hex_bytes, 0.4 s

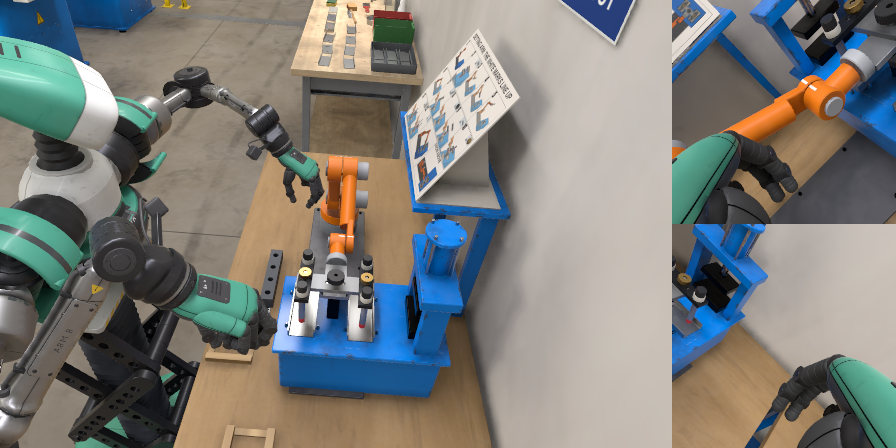R -108 531 375, 1 100 0, 99 -1 14, 37, tips 15 21 124, 24 73 125, 7 73 126, -10 40 66, -21 39 60. L -46 696 915, 0 100 -1, -97 0 25, 27, tips 15 -25 124, 24 -68 125, 7 -68 125, -10 -40 66, -22 -39 59. Base. Camera 1005, 4 64 76, 100 -6 0

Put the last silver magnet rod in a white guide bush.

8008008008008008009D08008008008008008008008008008008008008008008007EB80B804800800800B5A800800800800800800800800800800800800800800800800800800
